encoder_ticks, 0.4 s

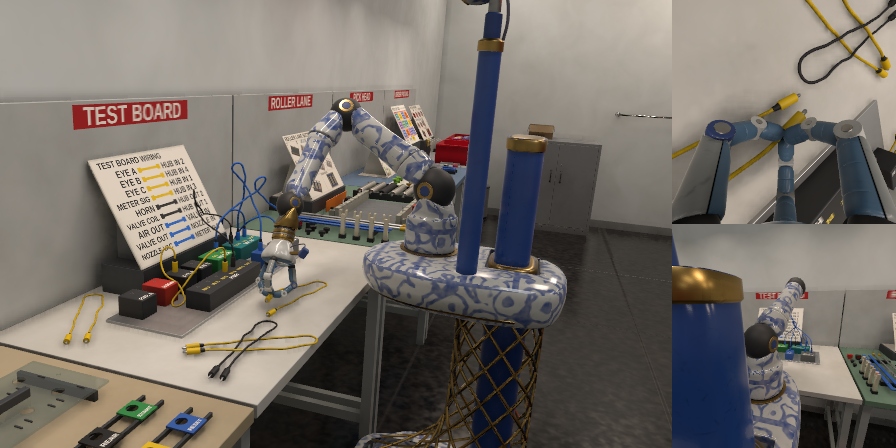R joints 19 55 50 121 -32 13 10, 408 278 35, -4 53 -85, 83 49 26, 3, tips 0 -10 132, 7 4 127, -8 7 132. Torso joints 588. Base. Camera -187 1570 597, 31 -92 -25, -94 -33 5
2263,2670,2612,3419,1685,2199,2158,3,0,-10,132,7,4,127,-8,7,132,588,0,0,2048

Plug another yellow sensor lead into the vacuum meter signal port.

2278,2656,2636,3423,1696,2217,2157,0,0,-1,126,3,2,125,4,-3,122,588,0,0,2048
